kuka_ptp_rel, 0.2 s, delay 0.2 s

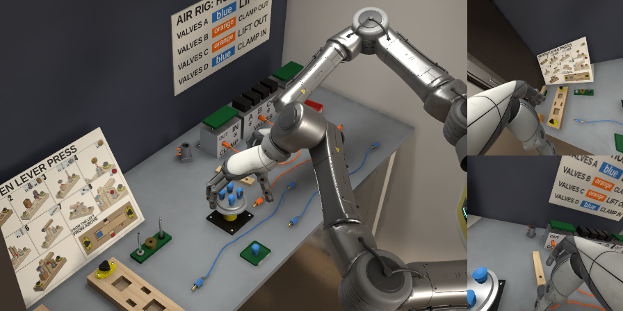R joints 85 83 -97 111 -126 70 -51, 596 -418 111, 26 14 -95, 42 -91 -1, 27, tips 15 21 122, 17 81 123, 6 47 80, -11 43 71. L joints 92 33 -59 100 62 -99 81, 674 -31 355, 0 0 -100, -100 0 0, 104, tips 9 10 133, 25 -112 135, 6 -113 135, -11 -113 131. Torso joints 731. Base. Camera 775 931 1276, -6 -76 -64, -100 6 3

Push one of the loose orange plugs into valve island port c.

R: PTP_REL {A1 -3.52, A2 -1.73, A3 -0.41, A4 0.94, A5 -5.91, A6 -4.06, A7 0.24}
R: GRIP(27.3)
L: PTP_REL {A1 0.01, A2 -0.03, A3 -0.02, A4 -0.05, A5 -0.01, A6 0.01, A7 -0.02}
